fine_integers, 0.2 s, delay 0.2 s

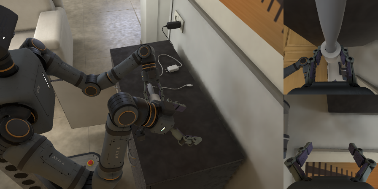R 598 -299 1165, 85 0 -53, -1 100 0, 106. L 571 -9 953, 1 -74 -68, 100 -2 4, 50. Camera 388 -619 1671, 13 67 -73, 98 -21 -1
59807,-29929,116466,-99,21304,7,10593,57082,-904,95329,17561,16921,-7336,5010

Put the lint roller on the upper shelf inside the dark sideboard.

59782,-29945,116468,-96,21296,-20,10597,50927,4680,96151,14920,17260,-8152,4059
